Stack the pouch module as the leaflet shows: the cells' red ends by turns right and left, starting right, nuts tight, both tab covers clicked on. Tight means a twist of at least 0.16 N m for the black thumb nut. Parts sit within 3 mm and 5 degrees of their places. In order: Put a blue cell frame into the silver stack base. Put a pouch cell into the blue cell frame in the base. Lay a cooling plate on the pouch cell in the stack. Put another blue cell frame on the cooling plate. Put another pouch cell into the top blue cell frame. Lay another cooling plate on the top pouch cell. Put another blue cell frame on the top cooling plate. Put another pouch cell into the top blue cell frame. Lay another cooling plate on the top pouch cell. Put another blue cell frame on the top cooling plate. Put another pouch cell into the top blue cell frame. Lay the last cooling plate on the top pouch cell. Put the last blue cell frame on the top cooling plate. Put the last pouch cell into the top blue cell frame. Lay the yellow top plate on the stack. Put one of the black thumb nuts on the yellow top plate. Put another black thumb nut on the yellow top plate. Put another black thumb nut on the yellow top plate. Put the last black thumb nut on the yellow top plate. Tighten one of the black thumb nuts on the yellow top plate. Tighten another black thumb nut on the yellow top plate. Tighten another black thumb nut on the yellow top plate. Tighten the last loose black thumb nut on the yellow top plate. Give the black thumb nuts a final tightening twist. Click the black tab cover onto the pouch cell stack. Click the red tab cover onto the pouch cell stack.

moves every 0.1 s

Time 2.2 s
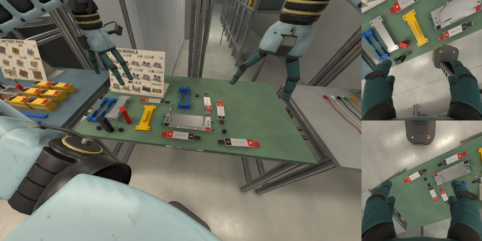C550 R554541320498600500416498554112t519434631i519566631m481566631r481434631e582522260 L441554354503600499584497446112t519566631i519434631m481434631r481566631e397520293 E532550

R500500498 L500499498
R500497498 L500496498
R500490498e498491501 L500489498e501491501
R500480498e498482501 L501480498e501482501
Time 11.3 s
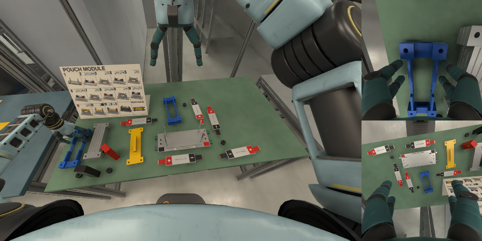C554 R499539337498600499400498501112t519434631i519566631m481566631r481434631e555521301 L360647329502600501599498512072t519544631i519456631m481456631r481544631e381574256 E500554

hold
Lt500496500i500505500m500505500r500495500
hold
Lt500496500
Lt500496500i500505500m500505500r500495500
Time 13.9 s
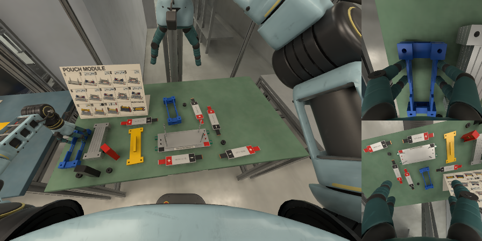C554 R498541341497600507400496507112t519434631i519566631m481566631r481434631e556521301 L360647329502600501599498512054t519535631i519465631m481465631r481535631e380574255 E500554

R499507546529514506500
R498504554535515510500
R496498560541513513500
R493490561546509516500
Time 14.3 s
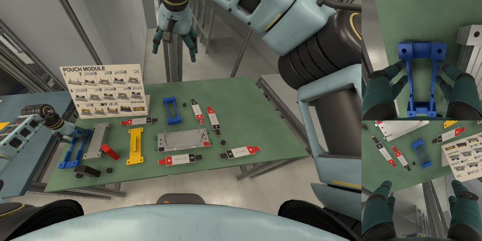C554 R497544357493590542403483519112t519434631i519566631m481566631r481434631e561523302 L360647329502600501599498512054t519535631i519465631m481465631r481535631e381574255 E500554

R488481557550503520500e528512503
R481472547551495523500e532512501
R474463532551485527500e535513500
R470455513548476528500e537515498
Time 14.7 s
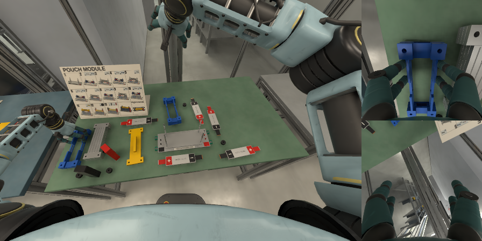C554 R491539376475551582411455502112t519434631i519566631m481566631r481434631e570527302 L360647329502600501599498512054t519535631i519465631m481465631r481535631e381574255 E500554

R471448494545468528500e540515495
R477443477541462526500e541517493
R490442465537457522500e543518490 L501498498
R505447457532456515500e544519487
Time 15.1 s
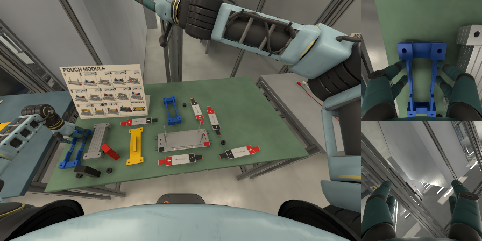C554 R482521374437498578437443447112t519434631i519566631m481566631r481434631e583531300 L360647329502600501599498512054t519535631i519465631m481465631r481535631e380574255 E500554

R522460454528457505500
R536481455523460494500e542519482
R549505459517464483500e541519479
R560534466510470471500e538517477
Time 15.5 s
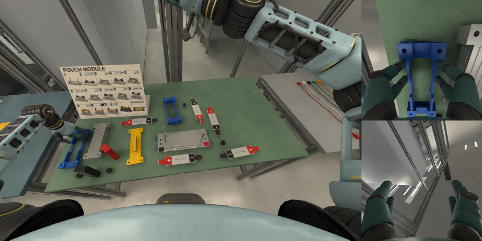C554 R491512361410482539470462412112t519434631i519566631m481566631r481434631e597536294 L360647329502600501599498512054t519535631i519465631m481465631r481535631e380574255 E500554

R572559476502478461500e535517476
R585576485494487454500e533513473
R600586492487496449500e529512474
R615589495481505447500e527509472
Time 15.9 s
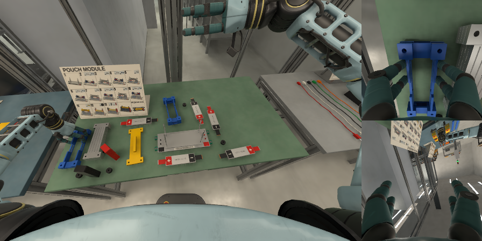C554 R516532355405525520473473407112t519434631i519566631m481566631r481434631e609541285 L360647329502600501599498512054t519535631i519465631m481465631r481535631e380574255 E500554

R627584494476514447500e524507472
R635575490473521449500e521506473
R637561483472526452500e518504474
R633548475472530456500e515504477
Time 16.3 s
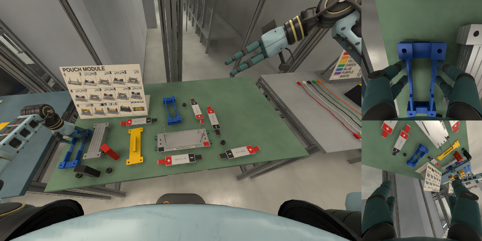C554 R559557352438575521442473423112t519434631i519566631m481566631r481434631e617544275 L360647329502600501599498512054t519535631i519465631m481465631r481535631e380574255 E500554

R624535467473531460500e512502480
R610523463475531465500e510503482
R594514461478529470500e508502484
R577507463482526476500e506500488
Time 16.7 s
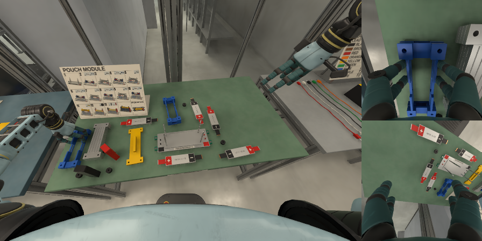C554 R596565340478597511412485455112t519434631i519566631m481566631r481434631e621545267 L360647329502600501599498512054t519535631i519465631m481465631r481535631e380574255 E500554

R560503468485521481500e504500491
R542501475489515486500e503501493
R526500483493510491500
R513499491
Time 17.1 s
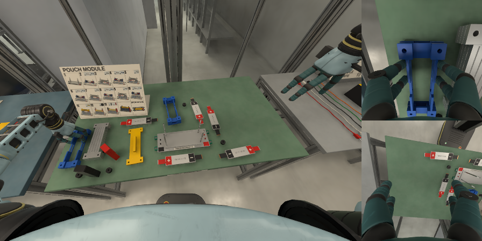C554 R611565331496600500403496474112t519434631i519566631m481566631r481434631e623545264 L360647329502600501599498512054t519535631i519465631m481465631r481535631e380574255 E500554

hold
hold
hold
R501500498500500499500
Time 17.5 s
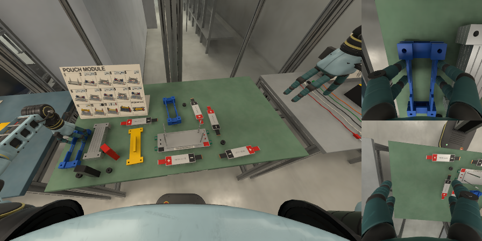C554 R612565331498600499403498476112t519434631i519566631m481566631r481434631e623545264 L360647329502600501599498512054t519535631i519465631m481465631r481535631e380574255 E500554

hold
L501495499
L503482499
L507470499500498500500
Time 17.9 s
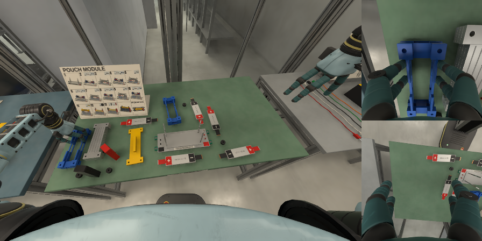C554 R613565330499600499403498476112t519434631i519566631m481566631r481434631e623545264 L361644329502600501599498512054t519535631i519465631m481465631r481535631e380574255 E500554

R500499499 L514461498500495500500
L521460497500493500500
L527462496500491499500
L532465497500490499500
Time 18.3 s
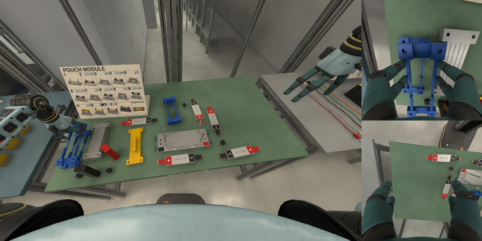C554 R612565331499600499403498476112t519434631i519566631m481566631r481434631e623545264 L367632329502600502598498520054t519535631i519465631m481465631r481535631e376567252 E500554

L533466497499489499500
L534467498499488499500
L536468498499488500500
L538472499500488500500
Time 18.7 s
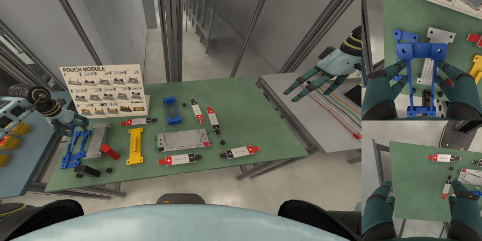C554 R612565331499600499403498476112t519434631i519566631m481566631r481434631e623545264 L378621329501600502594498533054t519535631i519465631m481465631r481535631e375563250 E500554

L539477499500487499500
L540483499500486499500
L543489499500485499500
L546494500499485499500
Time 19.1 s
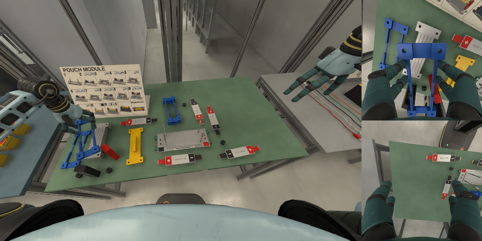C554 R612565331499600499403498476112t519434631i519566631m481566631r481434631e623545264 L391616329501600502588498547054t519535631i519465631m481465631r481535631e376563252 E500554

L545495500499485499500
L543495499500485499500
L542494499500486500500
L542495498500486500500
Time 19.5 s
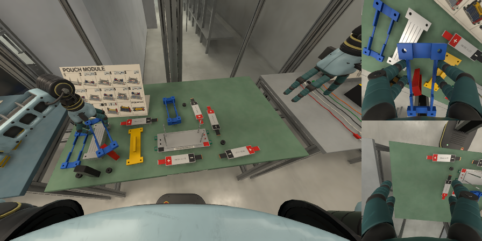C554 R612565331499600499403498476112t519434631i519566631m481566631r481434631e623545264 L405615329501600502579498562054t519535631i519465631m481465631r481535631e378569256 E500554

L545496497500485500500
L547496497500484499500e512513520
L546496498500485499500e511506522
L544496499500486499500e511503523
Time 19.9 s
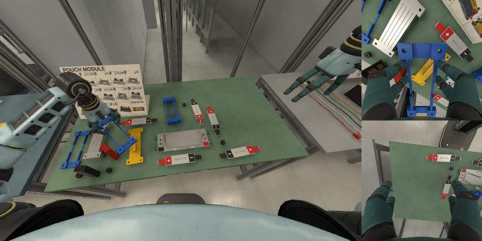C554 R612565331499600499403498476112t519434631i519566631m481566631r481434631e623545264 L420613328500600502567498574054t519535631i519465631m481465631r481535631e382573262 E500554

L543496499500486499500e512501524
L543495498500485500500e512499525
L544494499500485500500e513497526
L544494499500485499500e514495527
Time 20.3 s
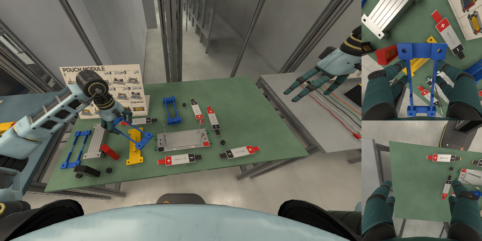C554 R612565331499600499403498476112t519434631i519566631m481566631r481434631e623545264 L434612328500600502553498585054t519535631i519465631m481465631r481535631e385573270 E500554

L544495499500485499500e515492528
L543495499500486499500e517495527
L544496499500486499500e519495528
L545497498500485499500e521494528
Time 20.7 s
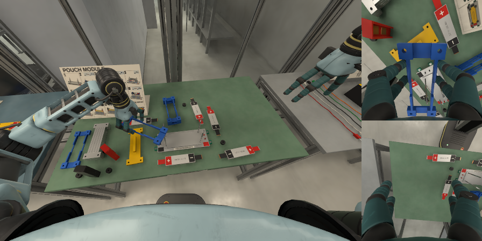C554 R612565330499600499403498476112t519434631i519566631m481566631r481434631e623545264 L448611328500600502539498592054t519535631i519465631m481465631r481535631e391572279 E500554

L545498497500484499500e522493527
L544498496500484500500e522492526
L541499496500485500500e523493524
L540499497500486499500e525497522
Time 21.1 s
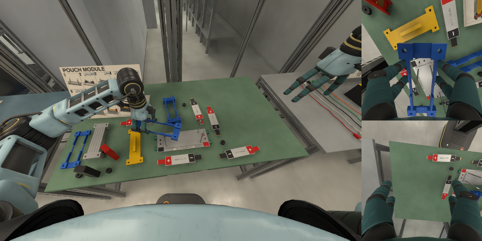C554 R612565330498600499403498476112t519434631i519566631m481566631r481434631e623545264 L462611327499600502522498598054t519535631i519465631m481465631r481535631e398569288 E500554

L540499497500486499500e528497522
L542498498500485499500e530494523
L544497499500485499500e534494523
L545497500501485499500
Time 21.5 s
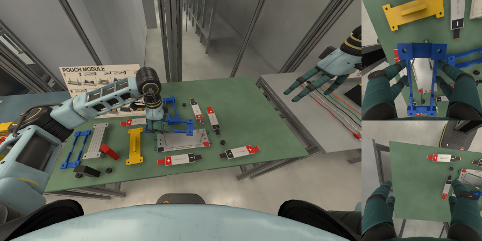C554 R612565330499600499403498476112t519434631i519566631m481566631r481434631e622545264 L477610327499600502505498600054t519535631i519465631m481465631r481535631e408568295 E500554

L542497499501486499500e535496518
L537499499501487500500e531491516
L529506499500489499500e523494511
L520511499500492499500
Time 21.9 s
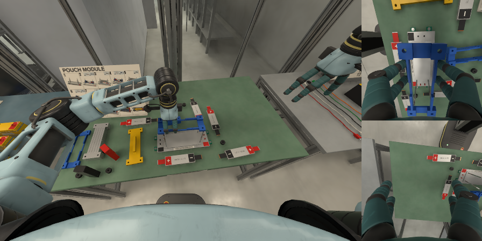C554 R612565330498600499403498476112t519434631i519566631m481566631r481434631e622545264 L488611327498600502490498600054t519535631i519465631m481465631r481535631e418566301 E500554

L510510499
L504505499
hold
hold
hold
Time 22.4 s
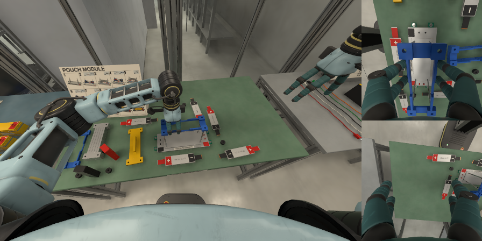C554 R612565330498600499403498476112t519434631i519566631m481566631r481434631e622545264 L491613327499600502488498599054t519535631i519465631m481465631r481535631e420566301 E500554

hold
hold
L497500499
hold
L497500499
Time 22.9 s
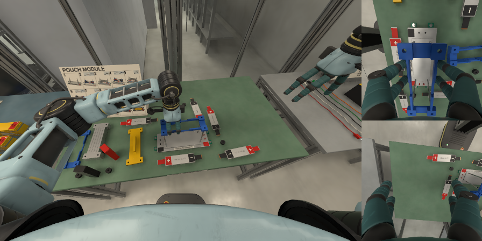C554 R612565330498600499403498476112t519434631i519566631m481566631r481434631e622545264 L490613327499600502488498599054t519535631i519465631m481465631r481535631e420566301 E500554

hold
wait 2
L498501499
L497502499
L496504499501500499500
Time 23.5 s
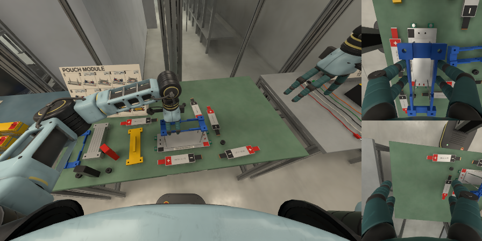C554 R612565330498600499403498476112t519434631i519566631m481566631r481434631e622545264 L490613327499600502488498599054t519535631i519465631m481465631r481535631e419566301 E500554

L497506499
L498506499
L500505498
L500505498
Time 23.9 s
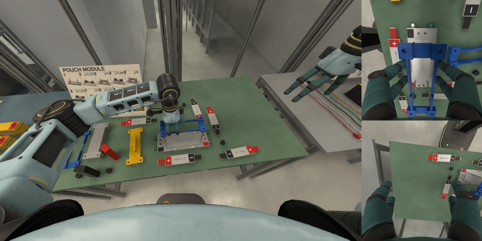C554 R612565330498600499403498476112t519434631i519566631m481566631r481434631e622545264 L489615327500600502488498599054t519535631i519465631m481465631r481535631e419567300 E500554

L500505498501500501500
L500506498502500501500
L500506498503500502500
L500506498
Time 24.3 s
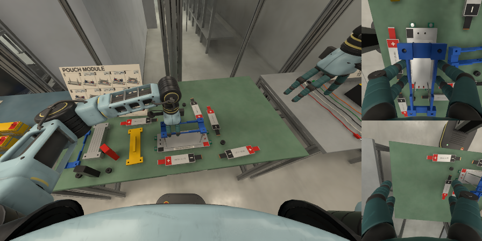C554 R612565330498600499403498476112t519434631i519566631m481566631r481434631e622545264 L490618326498600504488496599054t519535631i519465631m481465631r481535631e419568300 E500554

L500507499
L499507499
L499507499
L499506499
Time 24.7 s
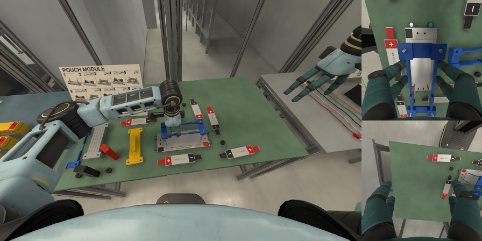C554 R612565330498600499403498476112t519434631i519566631m481566631r481434631e622545264 L490620326497600505488495599054t519535631i519465631m481465631r481535631e419569300 E500554

L499506499
L500506499
L500505498
hold
